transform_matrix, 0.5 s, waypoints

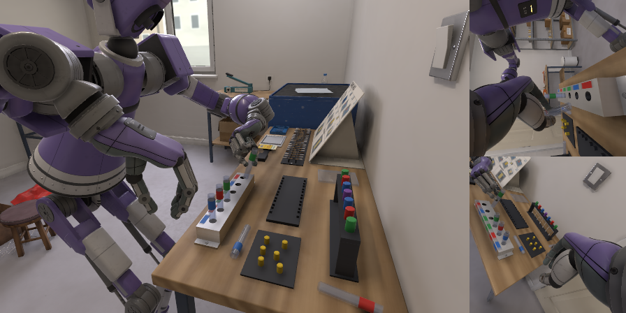R 376 -286 984, 0 0 -100, 87 50 0, 19, tips 15 30 125, 21 64 125, 4 64 125, -12 64 122. L 408 71 909, 50 -66 -56, 71 68 -18, 5, tips 15 -32 124, 16 -60 125, 6 -45 65, -10 -43 58. Base. Camera 588 -564 1190, -31 88 -37, 95 32 -2
right matrix: -0.498 0.867 0.004 0.376 0.867 0.498 0.001 -0.286 -0.001 0.004 -1.000 0.984; gripper: 0.019; thumb: 0.015 0.030 0.125; index: 0.021 0.064 0.125; middle: 0.004 0.064 0.125; ring: -0.012 0.064 0.122
left matrix: -0.498 0.711 0.496 0.408 0.309 0.680 -0.665 0.071 -0.810 -0.178 -0.559 0.909; gripper: 0.005; thumb: 0.015 -0.032 0.124; index: 0.016 -0.060 0.125; middle: 0.006 -0.045 0.065; ring: -0.010 -0.043 0.058
base: 0.000 0.000 0.000

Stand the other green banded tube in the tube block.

right thumb: 0.015 0.029 0.125
left matrix: -0.169 0.867 0.469 0.373 0.283 0.499 -0.819 0.026 -0.944 -0.006 -0.330 0.908; gripper: 0.000; thumb: 0.016 -0.038 0.123; index: 0.016 -0.054 0.124; middle: 0.006 -0.045 0.064; ring: -0.010 -0.042 0.057
